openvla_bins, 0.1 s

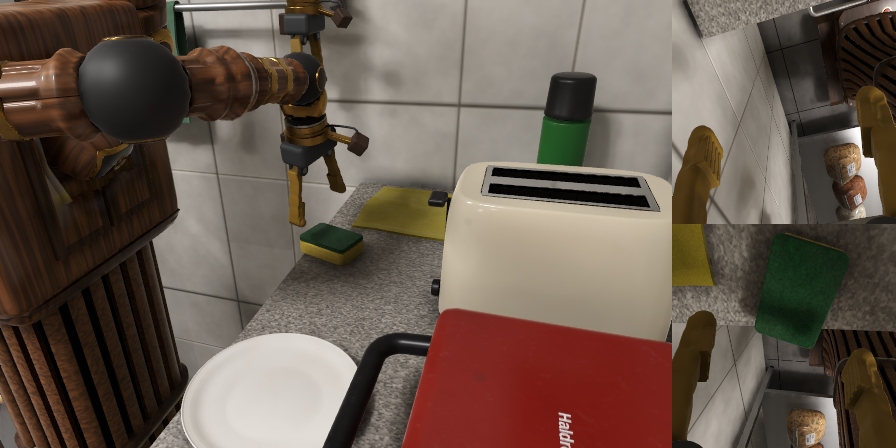R -30 -38 824, 11 80 59, -59 53 -61, 95. L -52 -268 938, 3 89 45, -34 43 -84, 100. Camera 430, -5 -89 -45

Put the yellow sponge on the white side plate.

131 139 133 127 127 128 242 128 128 128 128 128 128 255
